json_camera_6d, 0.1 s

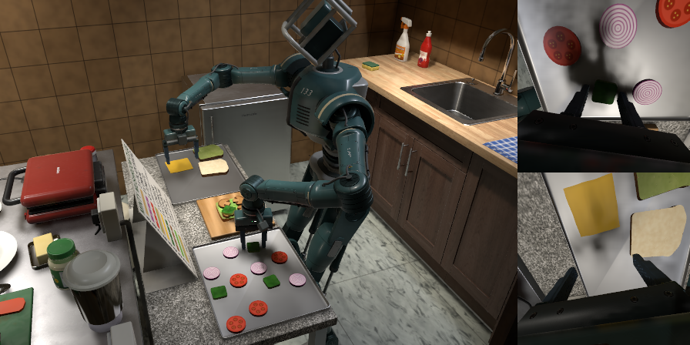R -293 -56 1671, 0 85 52, 92 -20 32, 100. L -16 223 1354, 0 85 52, -99 6 -10, 52. Base. Camera 915, 0 -85 -52
{"right": {"position": [-0.293, -0.056, 1.671], "rotation": [-0.383, -0.482, 0.788, 0.924, -0.203, 0.325], "gripper": 0.100}, "left": {"position": [-0.016, 0.223, 1.354], "rotation": [0.120, 0.516, -0.848, -0.993, 0.064, -0.101], "gripper": 0.052}, "base": [0.000, 0.000, 0.000]}

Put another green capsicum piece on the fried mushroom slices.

{"right": {"position": [-0.293, -0.056, 1.671], "rotation": [-0.383, -0.482, 0.788, 0.924, -0.203, 0.325], "gripper": 0.100}, "left": {"position": [-0.015, 0.225, 1.355], "rotation": [0.117, 0.517, -0.848, -0.993, 0.062, -0.100], "gripper": 0.052}, "base": [0.000, 0.000, 0.000]}
